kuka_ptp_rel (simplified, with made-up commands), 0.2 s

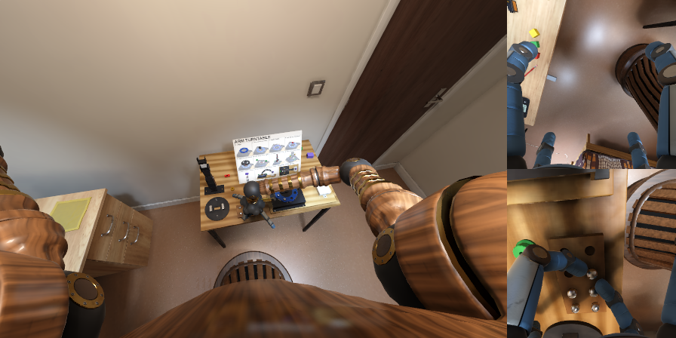R joints 38 55 -125 105 45 -72 -48, 441 -48 19, 0 0 -100, -69 73 0, 24, tips 0 -22 163, 146 0 157, 0 21 163, -146 0 157. L joints 40 89 94 130 -87 -89 -9, 0 674 421, 0 -1 -100, 95 -32 1, 195, tips 0 110 179, 110 0 179, 0 -110 179, -110 0 179. Torso joints 516. Base. Camera 105 -6 988, 54 -7 -84, -13 -99 0

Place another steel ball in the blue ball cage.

R: PTP_REL {A1 -0.13, A2 -0.25, A3 -0.15, A4 -0.68, A5 -0.12, A6 0.45, A7 -0.20}
R: GRIP(23.7)
